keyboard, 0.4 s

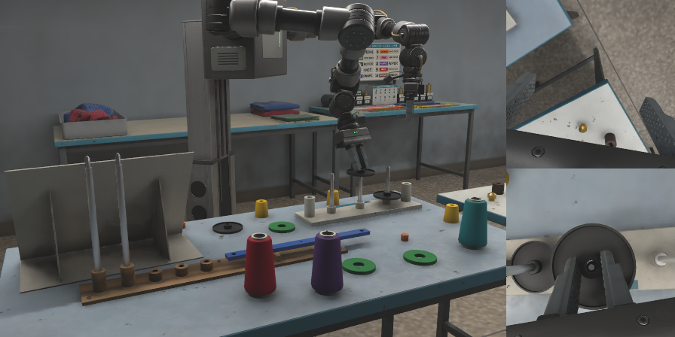R 329 334 1465, 23 89 -39, -86 0 -51, 22. L 571 212 1763, 0 100 0, 35 0 94, 110. Camera 485, 0 22 98, 100 2 0

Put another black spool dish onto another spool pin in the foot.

R> f10 x5
